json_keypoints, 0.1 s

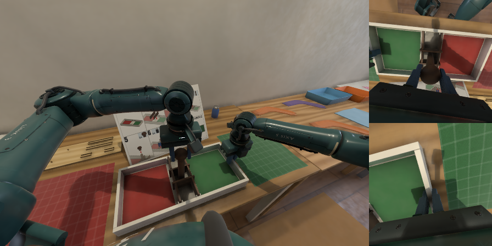R 476 -118 36, 0 0 -100, 50 -87 0, 10. L 361 78 164, 0 0 -100, -38 93 0, 42. Base. Camera 114 17 496, 78 16 -61, 20 -98 0
{"right": {"points": [476.4, -118.1, 156.1, 469.0, -105.1, 36.1, 484.0, -131.0, 36.1]}, "left": {"points": [361.7, 77.8, 283.8, 349.7, 106.7, 163.9, 373.2, 49.3, 163.8]}, "base": [0.0, 0.0, 0.000]}

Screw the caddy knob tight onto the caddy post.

{"right": {"points": [476.1, -118.1, 156.2, 471.1, -109.7, 36.2, 481.1, -127.0, 36.2]}, "left": {"points": [362.2, 80.1, 282.8, 362.9, 105.4, 162.7, 362.4, 53.4, 163.0]}}
